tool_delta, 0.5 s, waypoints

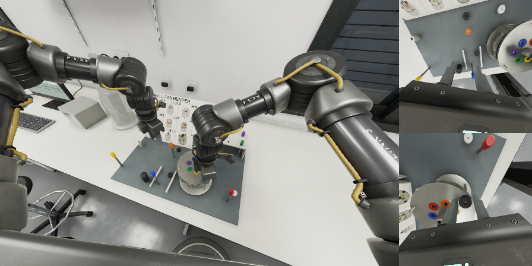R 24 512 253, 0 100 0, 18 0 -98, 36. L -192 443 390, 0 100 0, 74 0 -67, 42. Base. Camera 684, 0 72 70, 100 0 0

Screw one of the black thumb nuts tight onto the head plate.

R500500499500500375500 L500500500500500500500 B500500500
